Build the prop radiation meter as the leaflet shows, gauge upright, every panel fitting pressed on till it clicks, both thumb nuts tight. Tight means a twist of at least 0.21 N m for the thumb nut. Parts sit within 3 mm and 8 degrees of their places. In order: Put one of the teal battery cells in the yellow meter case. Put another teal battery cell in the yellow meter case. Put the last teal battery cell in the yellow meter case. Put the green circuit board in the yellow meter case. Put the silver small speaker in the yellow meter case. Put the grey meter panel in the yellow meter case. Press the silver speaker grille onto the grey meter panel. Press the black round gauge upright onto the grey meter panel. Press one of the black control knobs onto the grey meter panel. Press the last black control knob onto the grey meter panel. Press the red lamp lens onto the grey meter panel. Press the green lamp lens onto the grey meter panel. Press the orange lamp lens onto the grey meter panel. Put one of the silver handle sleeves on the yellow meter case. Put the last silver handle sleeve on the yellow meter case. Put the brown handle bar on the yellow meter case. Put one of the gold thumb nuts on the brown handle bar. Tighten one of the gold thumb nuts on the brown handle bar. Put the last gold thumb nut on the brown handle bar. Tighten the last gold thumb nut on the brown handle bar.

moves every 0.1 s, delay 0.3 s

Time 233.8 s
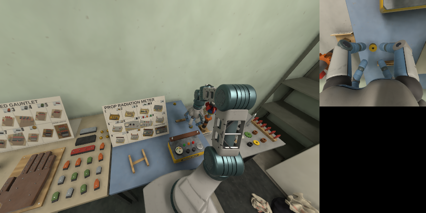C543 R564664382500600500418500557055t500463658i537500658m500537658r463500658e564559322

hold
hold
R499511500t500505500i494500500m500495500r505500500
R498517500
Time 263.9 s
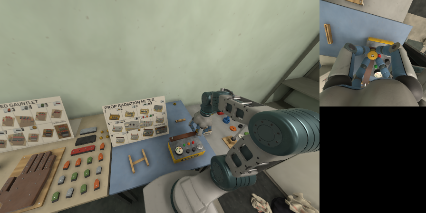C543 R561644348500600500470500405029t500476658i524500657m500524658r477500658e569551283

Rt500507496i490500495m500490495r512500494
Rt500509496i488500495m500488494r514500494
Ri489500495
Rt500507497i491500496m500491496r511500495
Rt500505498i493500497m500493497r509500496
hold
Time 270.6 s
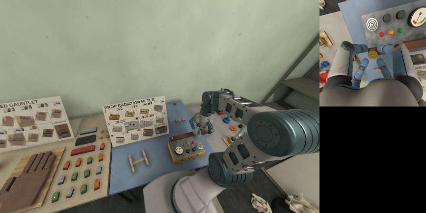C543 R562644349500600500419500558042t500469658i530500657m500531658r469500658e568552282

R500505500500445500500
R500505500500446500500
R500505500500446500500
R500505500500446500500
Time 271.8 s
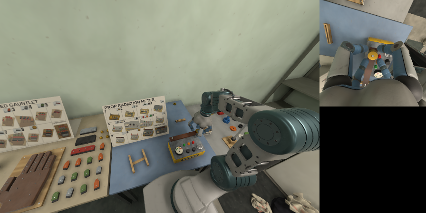C543 R562645349500600500470500404042t500469658i530500657m500531658r469500658e569551283

Rt500505500i495500500m500495500r505500500
Rt500505500i495500500m500494500r505500500
Rt500505500i495500500m500495500r505500500
R500505500500503500500t500505500i495500500m500494500r505500500
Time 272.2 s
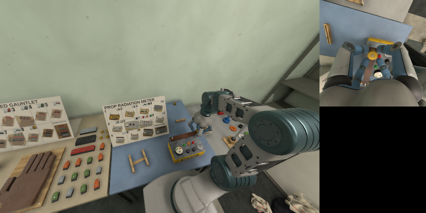C543 R562645348500600500470500405036t500473658i527500657m500527658r472500658e569551283

R500505500500522500500t500501500i499500500m500498500r501500500
R500505500500542500500t500504498i495500498m500494497r506500497
R500505500500552499500t500507496i491500495m500489494r511500494e502500500
R500505500500555499500t500508496i489500495m500487494r513500494
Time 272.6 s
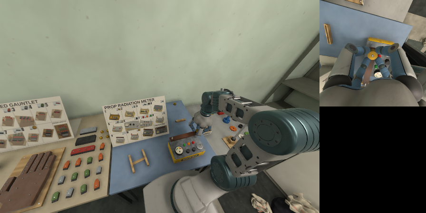C543 R562644349500600500468500405027t500477658i523500658m500523658r476500658e569551283

R500504500500555500500i489500495r511500495
R500504501500555500500
R500503500500555500500
R500503500500555500500
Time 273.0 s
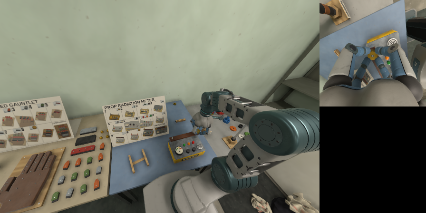C543 R561645349500600500415500447024t500478657i521500657m500522657r478500657e570551283

R500504501500554500500
R500503500500554500500
R500503500500555500500
R500504500500555500500
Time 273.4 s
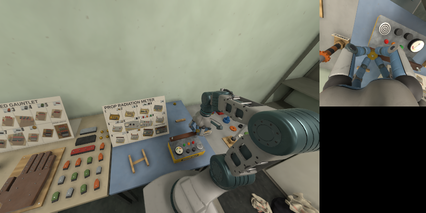C543 R561645348500600500403500524024t500479657i521500657m500522658r478500657e569551283

R500504500500555500500e501500500
R500503500500554500500
R501503500500554500500
R500504500500551500500
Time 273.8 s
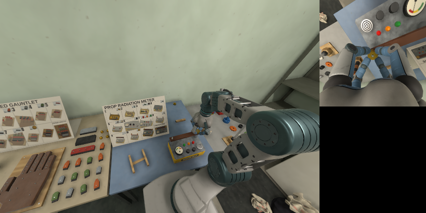C543 R561645348500600500450500586024t500479657i521500657m500522658r478500657e568552283

R500503500500533500500
hold
R501503500500502500500
hold
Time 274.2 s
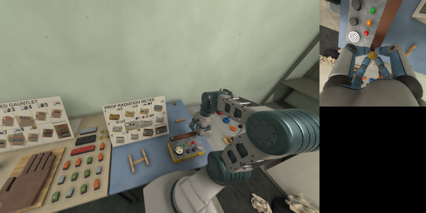C543 R562645348500600500525500597024t500478657i521500657m500522658r478500657e568552283

hold
Rt500511495i483500492m500482491r517500492
R500503500500502500500t500515493i478500488m500477487r522500488
R500503500500515500500m500476487r523500488
R500503500500530500500i478500488
R500503500500537500500
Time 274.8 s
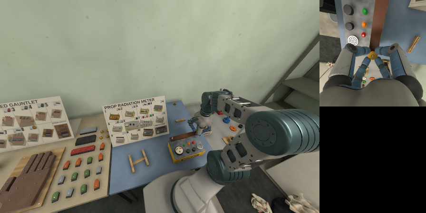C543 R562645348500600500535500594024t500478657i521500657m500521658r478500657e567552283

R500503500500538500500
R500503500500538500500
R500503500500535500500
R500503500500522500500e501500499
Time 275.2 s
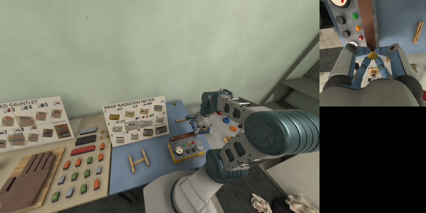C543 R561645349500600500566500575023t500479657i521500657m500521657r479500657e566552283

R500503500500509500500
hold
hold
hold
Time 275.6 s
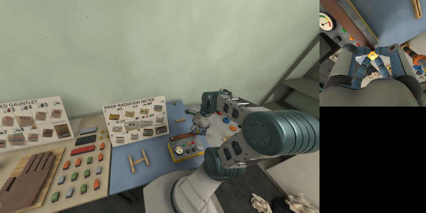C543 R562645348500600500593500538023t500479657i521500657m500521657r479500657e566552282

hold
R500502500
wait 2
R500502500500516500500
R500502500500531500500
R500502500500538500500
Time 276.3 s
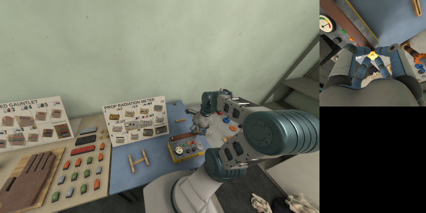C543 R561645349500600500593500537023t500479657i521500657m500521657r479500657e566552283

R499502499500538499500
R499502500500538499500
R499502500500536500500
R499503500500523500500e500500499
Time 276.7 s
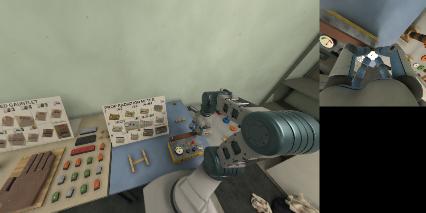C543 R562645348500600500600500495023t500479657i521500657m500521657r479500657e564552282

R499503500500509500500
hold
hold
R499502500t500511495i483500491m500481490r517500492
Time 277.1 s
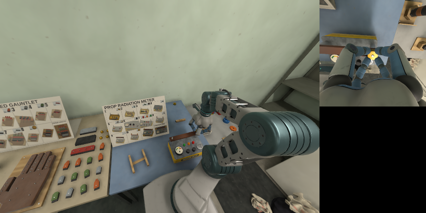C543 R561645348500600500590500456023t500479657i521500657m500521657r479500657e563552282

R499501500t500504498i494500497m500494497r506500497
Rt500499500i501500500m500501500r499500500
R499499500t500497500i503500500m500503500r497500500
R499493500500499500500t500495500i505500500m500504500r495500500
R499486501500496500500t500493500i506500500m500506499r494500500
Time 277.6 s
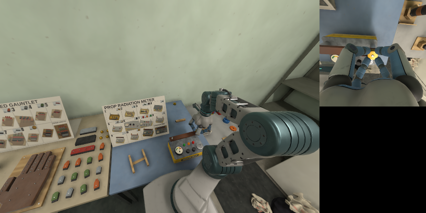C543 R561644348500600500590500456025t500478657i522500657m500522658r478500657e563552282

R499478504501490500500i505500500m500505500
R499474509501483500500
R499476517501478500500m500501500
R499481525500475499500
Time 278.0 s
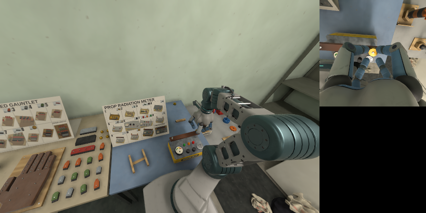C543 R561638349500600500592500460036t500473657i527500657m500527657r472500657e563553280

R498487530500473499500
R497492533501473499500
R497498534502473499500
R496502535502473499500
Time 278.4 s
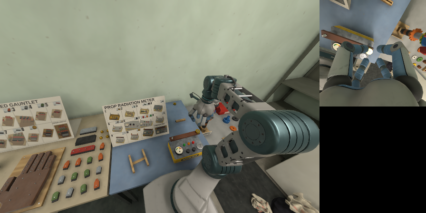C543 R561626357500600502600500491039t500471657i529500657m500529657r471500657e563552283

R494505535502473499500
R494508534502474499500
R494510533502474499500
R494511534502473498500
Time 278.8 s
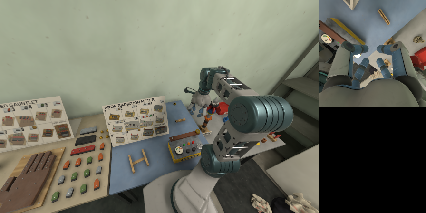C543 R559623372500600503595499531039t500471657i529500657m500529657r471500657e562551296

R494514535502473498500
R495516535502474498500
R495517533502474498500
R494517532502473498500
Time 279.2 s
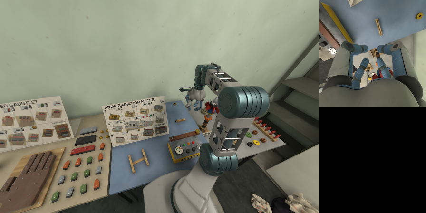C543 R557626386500600505576496565039t500471657i529500657m500529657r471500657e560553309

R492518531502473498500
R492520532502473498500
R492522532502474497500
R492523532502474497500
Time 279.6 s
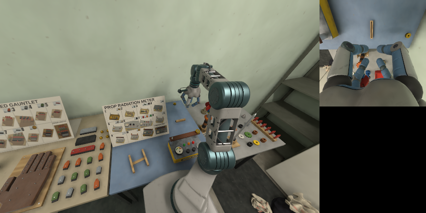C543 R554631400500600507545494589039t500471657i529500657m500529657r471500657e558556323

R491524532502473497500e496519528
R492524532502473497500e495520528
R492525531502474497500e493521527
R489526531502474497500e491521526
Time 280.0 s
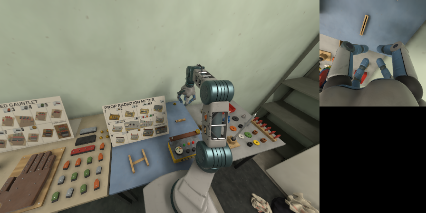C543 R551638414500600509507491599039t500471657i529500657m500529657r471500657e555562335

R489527531502474497500
R490527532502474497500
R489529533502474497500
R488530533502475497500
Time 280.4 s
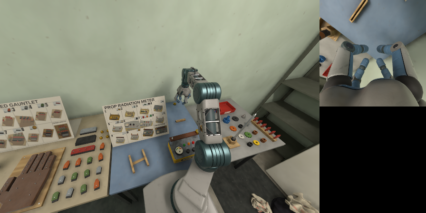C543 R547647427501599511468490594039t500471657i529500657m500529657r471500657e552572347

R489528531502478497500
R490524527502481497500
R491519522502486498500
R494515516501491498500
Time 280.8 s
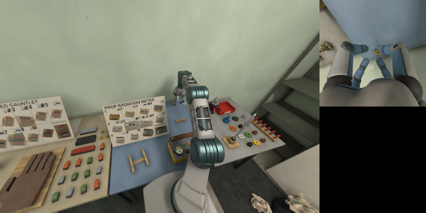C543 R542657441500599512435491576039t500471657i529500657m500529657r471500657e547584360

R497511509501495499500
hold
hold
hold
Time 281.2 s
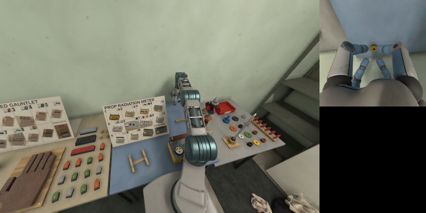C543 R539663449500599513422492562039t500471657i529500657m500529657r471500657e542595368

hold
hold
hold
hold
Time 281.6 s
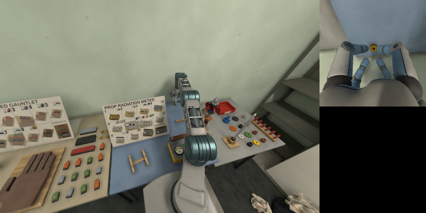C543 R539663450500599514422491561039t500471657i529500657m500529657r471500657e542596368

hold
R500506500
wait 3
R499510502t500501500i498500499m500497499r503500499
R499516503t500506498i491500497m500490496r510500496
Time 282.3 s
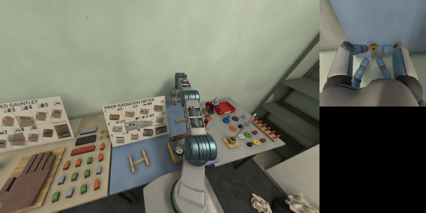C543 R539663450500599514422491562039t500471657i529500657m500529657r471500657e542596368

R498522505t500502500i497500499m500496499r504500499
R498523507t500506498i490500497m500490497r510500497
R497523506t500500501i500500501m500500501r500500501
R498521504t500498501i504500502m500505502r495500502
R500517502
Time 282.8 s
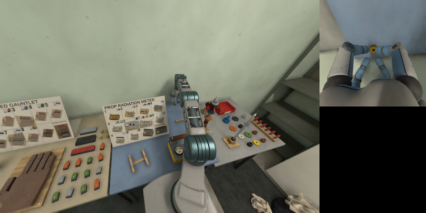C543 R539667451500599514422491562030t500474656i524500655m500523655r477500655e541599370

R500514501
R499510500
hold
hold
